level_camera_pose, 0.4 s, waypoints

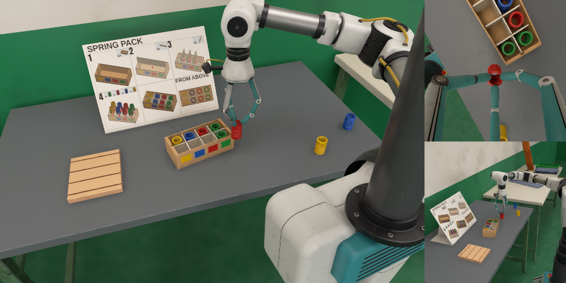R 53 577 731, 1 100 -1, 57 0 82, 18, tips 0 -15 198, 14 8 199, -13 7 199. Base. Camera 713, -2 67 74, 100 3 0
R513644433501600499557500582018t500500500i500500500m500500500 B500500500

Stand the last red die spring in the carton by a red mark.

R492646437500600500554500584004t500508497i486492495m514492495
